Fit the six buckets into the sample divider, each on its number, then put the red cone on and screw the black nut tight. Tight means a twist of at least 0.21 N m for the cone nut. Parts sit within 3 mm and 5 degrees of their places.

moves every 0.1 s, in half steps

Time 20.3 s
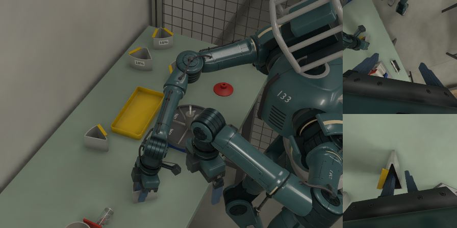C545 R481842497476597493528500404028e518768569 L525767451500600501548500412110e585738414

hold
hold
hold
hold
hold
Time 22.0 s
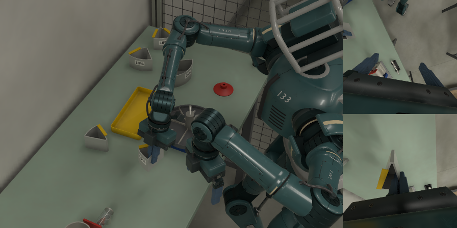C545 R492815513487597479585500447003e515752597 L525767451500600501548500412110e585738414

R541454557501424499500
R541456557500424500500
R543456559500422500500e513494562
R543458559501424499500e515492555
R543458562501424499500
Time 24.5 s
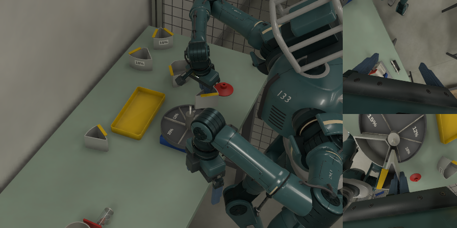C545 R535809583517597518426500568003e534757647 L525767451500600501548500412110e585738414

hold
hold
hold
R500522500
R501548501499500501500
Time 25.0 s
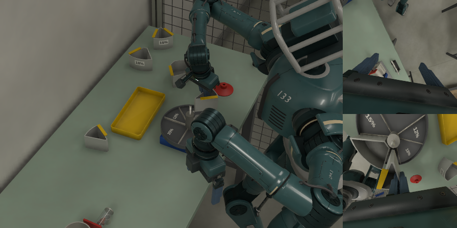C545 R535814583517597518426500568003e534758647 L525767451500600501548500412110e585738414

R501566501
R500568500
R500556500
R500538500
R500524500e500502500
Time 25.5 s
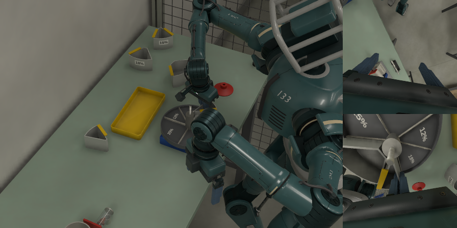C545 R535828583517597518426500568003e534766648 L525767451500600501548500412110e585738414

R500520500
R500510500
hold
hold
R500500500500500500518
hold
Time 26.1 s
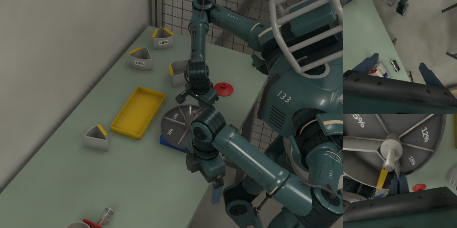C545 R535830583517597518426500568003e533766647 L525767451500600501548500412110e585738414

hold
hold
hold
hold
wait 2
R500478500
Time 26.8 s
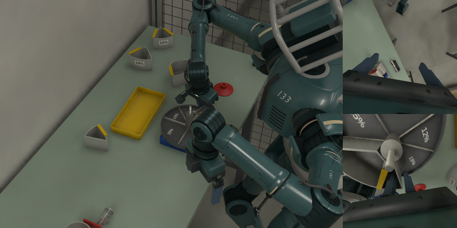C545 R535830583517597518426500568021e533766647 L525767451500600501548500412110e585738414

R500454500
R499434501500504500500
R496428504500510500506
R486434517499528501500
R477448531499548501500
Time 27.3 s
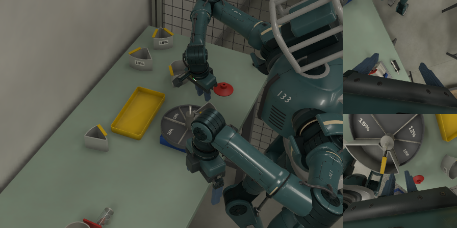C545 R534815584518597516433500574027e536760650 L525767451500600501548500412110e585738414

R467466543500568503500
R462478547499578504500
R459488550499580504500
R459492550500580506500e553502535
R458498552501582504500e550504532
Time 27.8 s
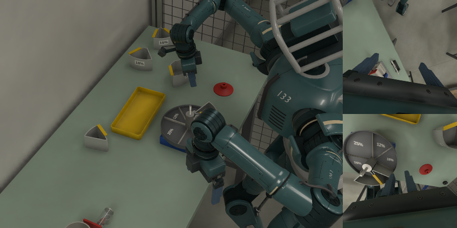C545 R523809598520598500501500600027e550760661 L525767451500600501548500412110e585739414

R457500550501580504500e545508526
R457504550501580504500e539508521
R457504553503580506500
R457504553504582504500
R457506553504580504500
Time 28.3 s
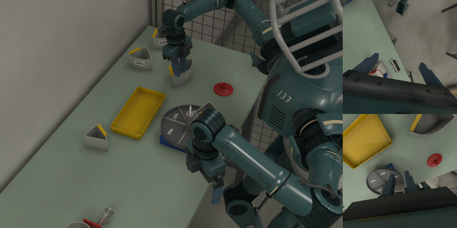C545 R512810611512599489568500573027e560762666 L525767451500600501548500412110e585738414

R454508553504580504500
R455510554506582503500
R457510556506582503500
R457510556506580503500
R457510556506582500500
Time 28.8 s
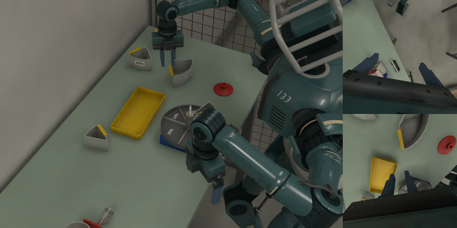C545 R500812625501599489600500509027e565764668 L525767451500600501548500412110e585738414

R457512556506582500500
R455512554506582500500
R458512554506580500500
R459514556504580499500e486494494 Le499500501
R458516557504582499500
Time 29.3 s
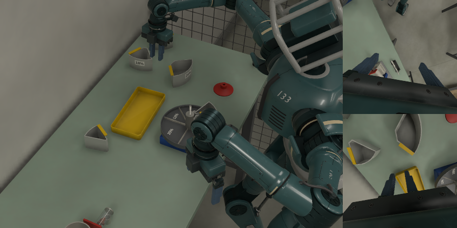C545 R490815638496600493584500446027e562764667 L525767451500600501548500412110e585738414

R459514556506580497500
R459518556504580496500
R461520554503580497500
R461522554503580497500
R462524553501578496500
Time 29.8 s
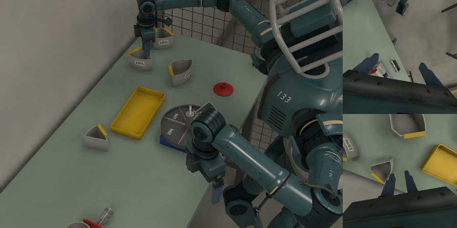C545 R478820654498600499520500402027e555764664 L525767451500600500548500412110e585738414

R464528549501574496500e461498477
R468532542500564497500
R474532533501550499500
R485532522501532499500
R491528511500516500500
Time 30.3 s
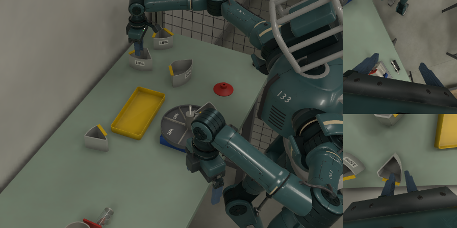C545 R472829663500600500474500403027e546765659 L525767451500600500548500412110e585738414

R499518504500506500500
hold
R500500500
hold
hold
R500506494
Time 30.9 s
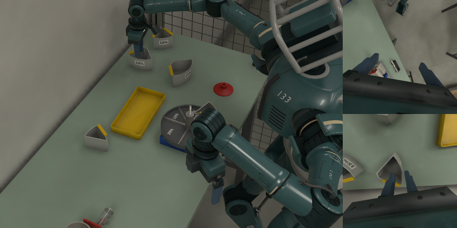C545 R471830663500600500473500404027e546766658 L525767451500600501548500412110e585738414

R500512489
R500518492
R499522496
R499532499
R500542500
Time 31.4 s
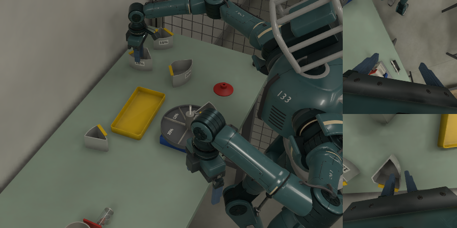C545 R471836662500600500473500404027e545767658 L525767451500600501548500412110e585738414

R501544501
R500534500
R500518500
hold
hold
R500500500501500501473
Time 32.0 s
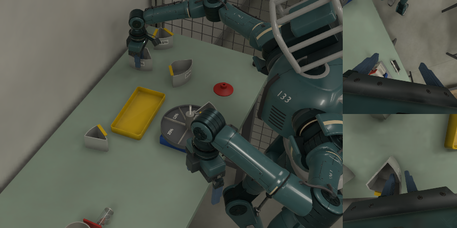C545 R472842662500600500473500404027e544770657 L525767451500600501548500412110e585738414

hold
hold
hold
hold
hold
hold
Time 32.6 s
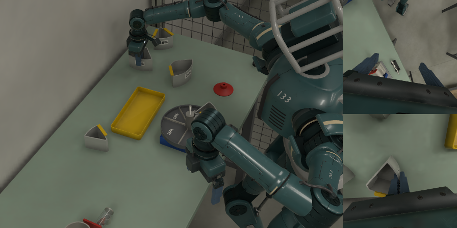C545 R471842662500600500473500404004e545770657 L525767451500600501548500412110e585738414

hold
R500478500
R503456497500496500500
R510436485500482500500
R520430472500464500500e527472519 Le500500500
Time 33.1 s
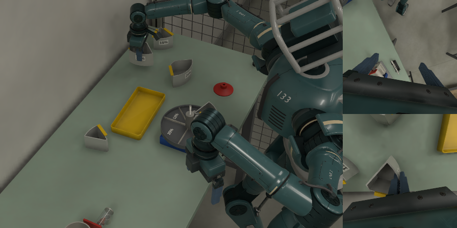C545 R473833660499600500482500402004e547768659 L525767451500600500548500412110e585738414

R532434461500446500500
R541444450499432499500
R543456444499426499500
R545462443499424499500
R545468443499422499500
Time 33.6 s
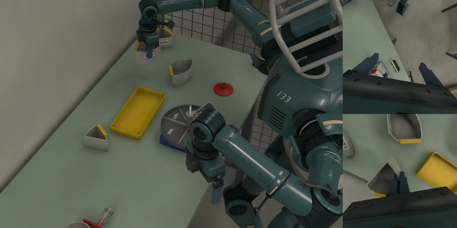C545 R484820647499600500543500410004e556764665 L525767451500600501548500412110e585738414

R546470441500420500500
R546474441500422500500
R546476441501422499500
R546478441500420497500
R546478441499422499500
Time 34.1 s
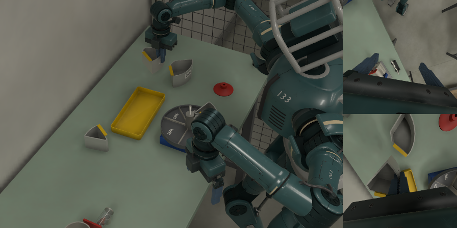C545 R496814632500600500592500460004e562764667 L525767451500600501548500412110e585738414

R546480441499422499500
R546482441500422500500e507494502
R546482441500420500500e504488499
R546482441499420499500
R546484441499420499500
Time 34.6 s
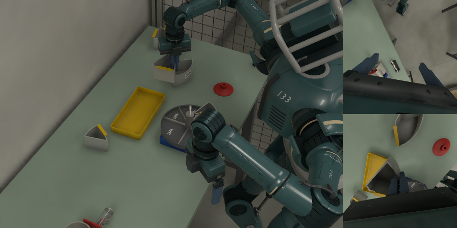C545 R508810617500600500595500530004e563762668 L525767451500600501548500412110e585738414

R546486441499422499500
R546486441500422500500
R546488441500422500500
R546492441500422500500
R543496444499426499500
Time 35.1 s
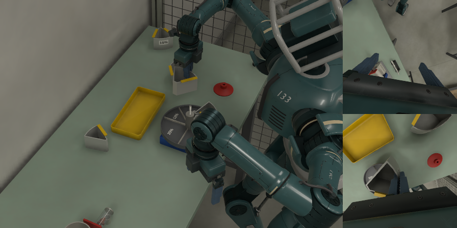C545 R520807602500600501553499585004e559761666 L525767451500600500548500412110e585738414

R538504453499436499500
R530508462497448500500
R520514475499466501500
R512516483500480500500
R504512493
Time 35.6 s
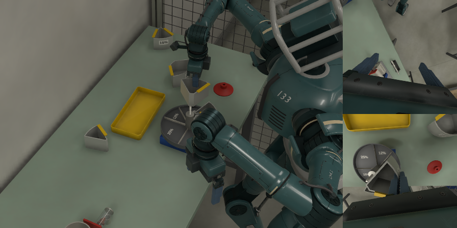C545 R526810594501600501520499598004e554761663 L525767451500600500548500412110e585738414

R501504499499498499500
hold
hold
R499506496499500501500
R496516493
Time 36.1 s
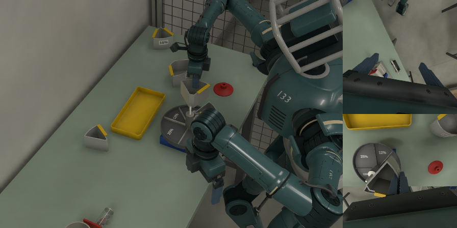C545 R526811594501600500520500598004e554761663 L525767451500600501548500412110e585738414

R497534494e494500494
R499548499
R500560500
R500562500
R500550500
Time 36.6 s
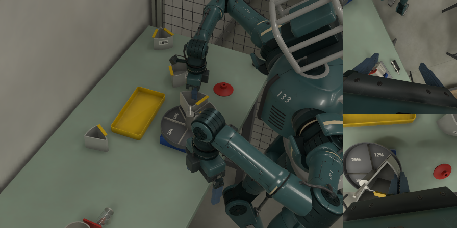C545 R526825593501600500520500598004e553764663 L525767451500600501548500412110e585739414

R501532499
R501522499
R500518500500498500500
R499510501
hold
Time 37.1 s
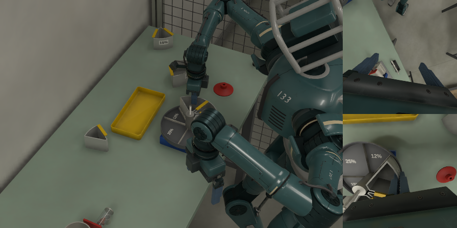C545 R526830593500600500519500598004e553766663 L525767451500600501548500412110e585739414

hold
R501502499500500500518
hold
R500502500
hold
hold
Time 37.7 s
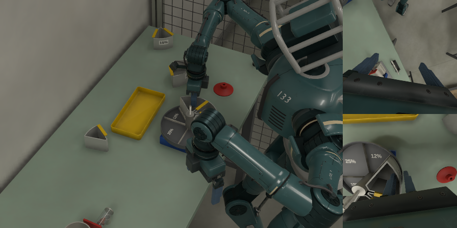C545 R526830593500600500519500598022e553766663 L525767451500600501548500412110e585739414

hold
R500490500
R500472500
R500452500
R500438500
R501442499
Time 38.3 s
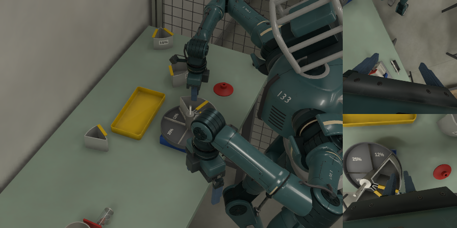C545 R526821593500600499519500598022e553764663 L525767451500600501548500412110e585739414

R501456499
R500474500
hold
hold
hold
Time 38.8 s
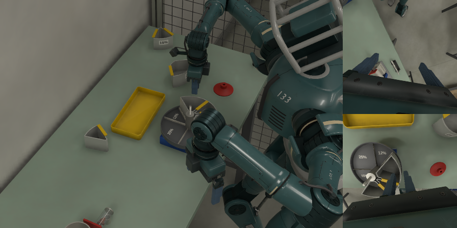C545 R526815593500600500519500598022e554762663 L525767451500600501548500412110e585739414

B504502495
B515507481
B530514463
L493502498499500499500 B539517452
B538517452
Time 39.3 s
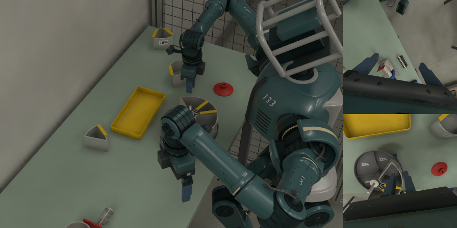C545 R521815595500600500529500596022e555762662 L504767453500600500538500408110e564738411

L500500500 B527512466
hold
hold
hold
hold
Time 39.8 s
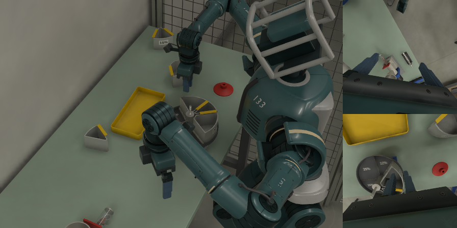C545 R519815596500600500533500594022e556762661 L498767455500600500534500406110e550738410

hold
hold
hold
R482496493499512499500
R459494484500524497500
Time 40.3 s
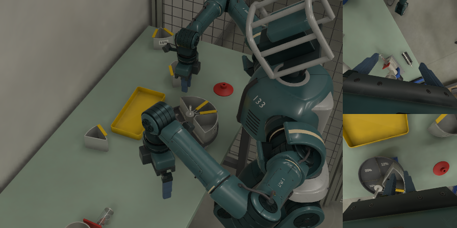C545 R517815595501600499539501592022e555762660 L497767455500600500534500406110e550738410

R431498472499542496500
R410502464496556493505
R390506456493568493500
R382510453493574496500e419496445
R376512450493578496500e423496441
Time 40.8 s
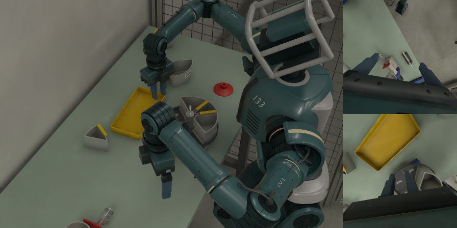C545 R491816584505600493581500558027e536761649 L497767455500600500534500406110e550738410

R376512450492576497500e426496432
R375514451490576498500
R375514451492576500500
R375514451490576501500
R375520451490576504500
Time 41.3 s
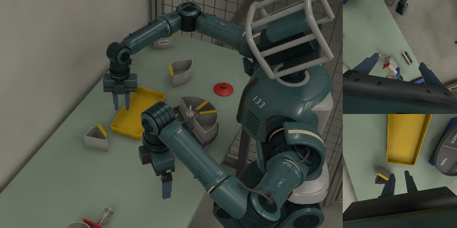C545 R462819572501599484600499501027e518762630 L497767455500600500534500406110e550738410

R375524454490574504500e449516410
R385526458491568506500e455514407
R402530464494560506500e466518413
R424534473494546506500e477524427
R449530485497530506500e484520449
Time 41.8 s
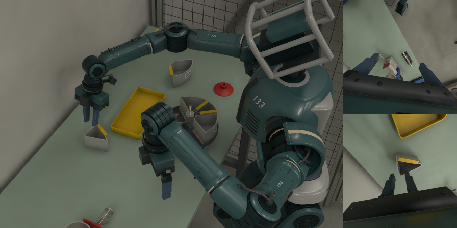C545 R435826562488597480585499447027e508767608 L497767455500600500534500406110e550738410

R472526494499516504500e491514470
R489516500
hold
hold
R500500500
hold
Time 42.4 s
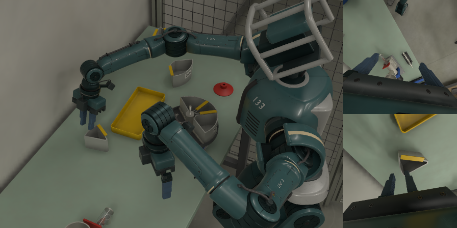C545 R432830561485597480581500442027e507769604 L497767455500600500534500406110e550739410

R504506499
R507512499
R507520502
R503524500
R501534501
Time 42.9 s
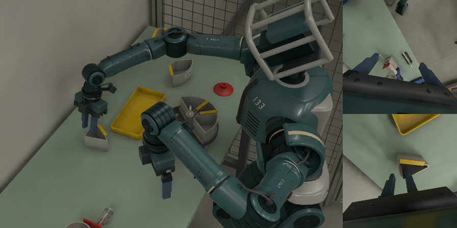C545 R433834561485597480581500442027e508771605 L497767455500600500534500406110e550739410

R500542500
R499540501
R500532500
R500516500
R500506500
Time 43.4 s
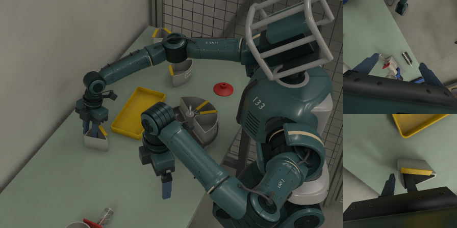C545 R433842561485597480581500442027e508776604 L497767455500600500534500406110e550739410

hold
R501500499500500500474
hold
hold
R499500501
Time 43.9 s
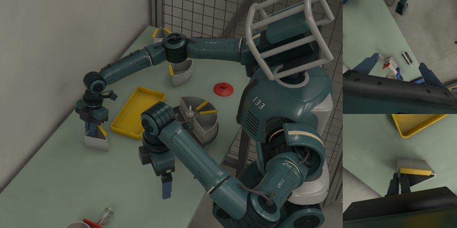C545 R433842561485597480581500442004e508776604 L497767455500600500534500406110e550739410

hold
hold
hold
hold
R500476500
R507450502500502500500
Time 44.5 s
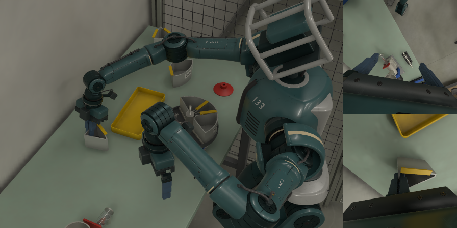C545 R433839561485597480581500442004e508775604 L497767455500600500534500406110e550739410

R530422510500504500500e512448555
R559410521500504500500e524440585
R587414533499506499500e539442604
R605426537499508499500e553448607
R621442542500508497500
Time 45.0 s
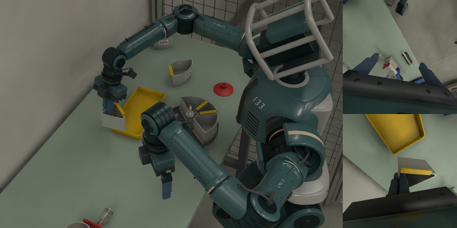C545 R452819568483597481578501437004e516762626 L497767455500600500534500406110e550739410

R626448545500508497500
R629456545500508497500
R634460546500510497500e585484585
R632466545500510497500e588486574
R629472545500508497500
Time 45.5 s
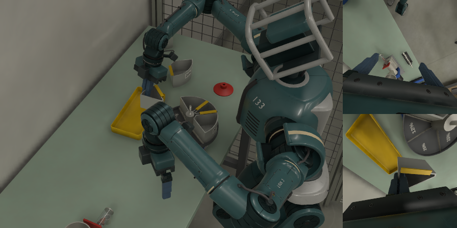C545 R486809580482597483572501431004e536756649 L497767455500600500534500406110e550739410

R614486540500508497500
R597496534500506497500
R565510524500504497500
R538520513
R515518505
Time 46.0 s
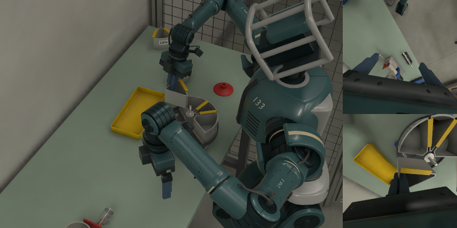C545 R504810587483597484570500428004e553759659 L497767455500600500534500406110e550739410

hold
hold
hold
R499506499500502500500
R497518497
R499536499
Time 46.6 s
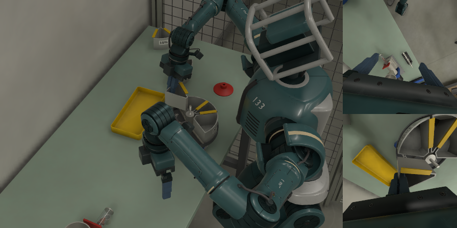C545 R504813586483597484569500428004e553760659 L497767455500600500534500406110e550739410

R500552500497500500500
R500560500
R500558500e496510496
R500546500
R500528500
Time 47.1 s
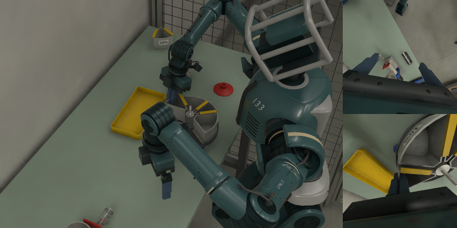C545 R504827586483597483569499428004e552764659 L497767455500600500535500406110e550740410

R501520501
R500518500
hold
R501504499
hold
R503500500501500499500
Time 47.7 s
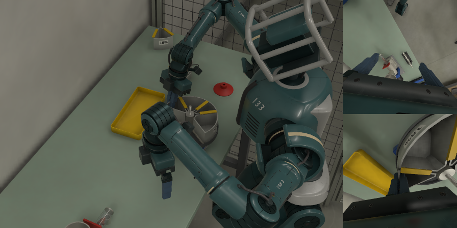C545 R504829586483597483569499428004e552765659 L497767455500600500534500406110e550740410

hold
R500500500
R500502500500500500518
hold
hold
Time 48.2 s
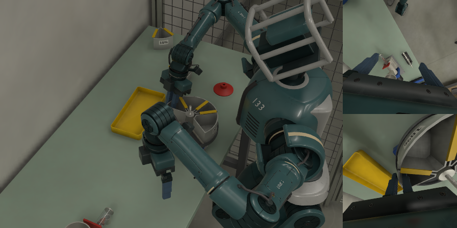C545 R504830586483597483569500428018e552765659 L497767455500600500534500406110e550740410

hold
hold
hold
R500478500
R499454501
R501432504
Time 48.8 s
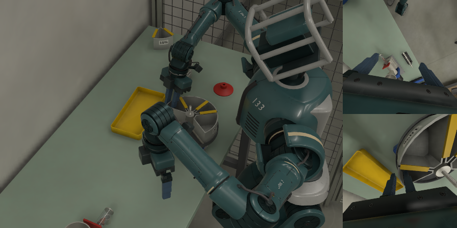C545 R504825586483597483569500428022e552764659 L497767455500600500534500406110e550740410

R504426513503498497506
R515440544509496492500
R524464580513494485500
R533488610517490481500
R540508628522488479500
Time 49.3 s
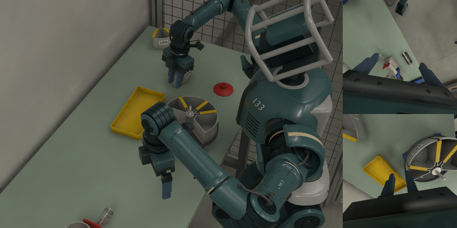C545 R508813601492599491572500431028e562763663 L497767455500600500534500406110e550740410

R543522637524486479500
R543532637526488478500
R541538632526488478500
R537542625524488479500
R532546605520490483500
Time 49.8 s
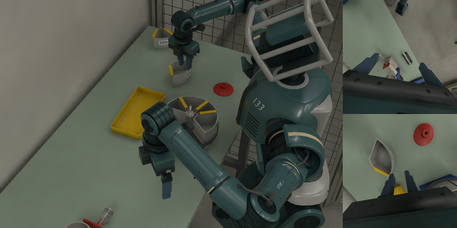C545 R518820635509599511579499439028e578769666 L497767455500600500534500406110e550740410

R525548581517492489500
R515542550513496493500
R508532526507498496500
R503518509
R500508503
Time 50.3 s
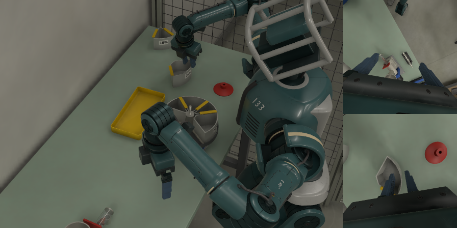C545 R522830647515597520582499442028e582770666 L497767455500600500534500406110e550740410

hold
hold
R497506497
R496512496
R496518496
